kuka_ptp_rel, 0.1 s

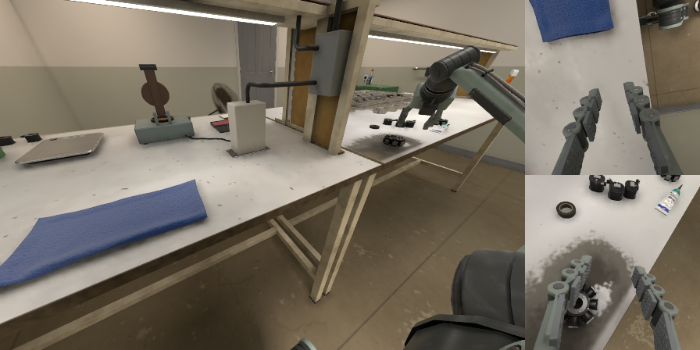R joints 138 101 -106 89 46 -87 -139, 409 -811 73, 32 -65 -69, -89 -45 1, 59. L joints 151 64 -118 117 -59 99 -41, 412 273 104, 10 -1 -99, -99 3 -11, 34. Torso joints 203. Head -30 31. Camera 145 -45 236, 74 -43 -52, -50 -86 0

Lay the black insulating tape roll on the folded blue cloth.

R: PTP_REL {A1 -1.87, A2 -3.75, A3 -1.59, A4 -4.97, A5 1.30, A6 3.23, A7 1.64}
